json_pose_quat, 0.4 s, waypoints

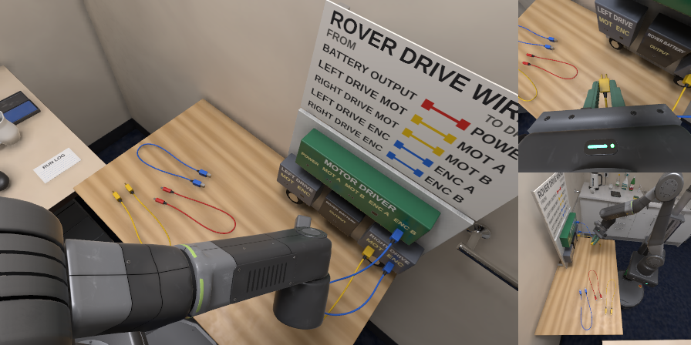R 94 -491 188, 55 -32 -77, -51 -86 -1, 19. Camera -67 -296 843, 45 -30 -84, -47 -88 6
{"arm": {"position": [0.094, -0.491, 0.188], "rotation": [0.087, 0.906, -0.252, 0.328], "gripper": 0.019}}

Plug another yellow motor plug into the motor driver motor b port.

{"arm": {"position": [0.077, -0.558, 0.234], "rotation": [0.175, 0.806, -0.485, 0.292], "gripper": 0.000}}
